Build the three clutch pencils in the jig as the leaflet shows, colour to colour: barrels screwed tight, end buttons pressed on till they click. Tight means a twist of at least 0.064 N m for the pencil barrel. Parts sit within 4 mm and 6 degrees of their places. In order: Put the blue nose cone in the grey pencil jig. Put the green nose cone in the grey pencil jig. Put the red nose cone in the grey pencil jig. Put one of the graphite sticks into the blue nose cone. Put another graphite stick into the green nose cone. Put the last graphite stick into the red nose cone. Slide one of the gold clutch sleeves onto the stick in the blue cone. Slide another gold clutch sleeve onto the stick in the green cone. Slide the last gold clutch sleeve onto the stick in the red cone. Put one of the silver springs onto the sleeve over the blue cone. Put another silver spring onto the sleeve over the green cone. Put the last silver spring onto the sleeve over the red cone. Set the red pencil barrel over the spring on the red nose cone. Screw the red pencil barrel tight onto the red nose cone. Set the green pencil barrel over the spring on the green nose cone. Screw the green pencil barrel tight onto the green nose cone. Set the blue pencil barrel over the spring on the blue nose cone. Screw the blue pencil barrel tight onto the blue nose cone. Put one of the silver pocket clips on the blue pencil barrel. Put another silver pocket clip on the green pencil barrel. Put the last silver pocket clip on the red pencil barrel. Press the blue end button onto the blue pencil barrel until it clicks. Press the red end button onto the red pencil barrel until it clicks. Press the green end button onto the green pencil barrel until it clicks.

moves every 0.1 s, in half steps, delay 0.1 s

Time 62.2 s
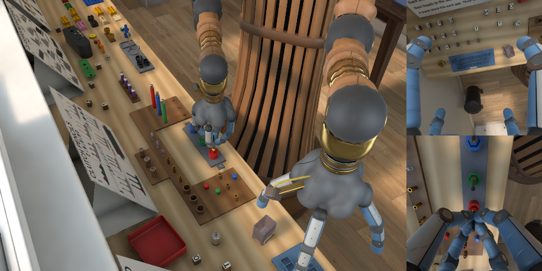C546 R508733472500600501596500473007t500486678i512500678m500513678r485500678e505673575 L555664351500600499411500546195t500610679i610500679m500390679r390500679e585624447

R499476503t500494501r495500501
R501462502m500503501
R501454502
R499456503
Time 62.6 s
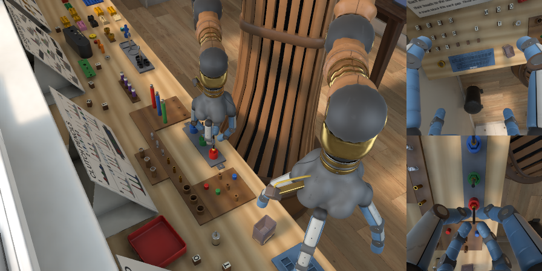C546 R508727472500600501596500473023t500479679i520500679m500521679r479500679e505673575 L555664351500600499411500546195t500610679i610500679m500390679r390500679e585624447

R487466499
R470482494
R445500491
R424514490
